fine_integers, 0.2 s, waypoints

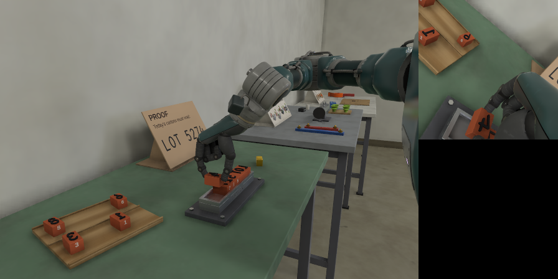R 447 -60 989, 1 1 -100, 100 0 1, 20, tips 15 23 124, 16 70 125, 7 45 63, -10 42 56, -22 41 51. Camera 156 481 1227, 47 -84 -25, -87 -48 -1
44681,-6026,98888,-22197,-22221,-275,1967,1529,2297,12431,1585,6995,12527,657,4532,6260,-1006,4214,5623,-2183,4133,5106

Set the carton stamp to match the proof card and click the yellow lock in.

44262,-6332,98644,-22172,-22298,-196,416,1730,4584,11816,1801,4831,11843,660,4455,6309,-1057,4167,5680,-2112,4053,5170
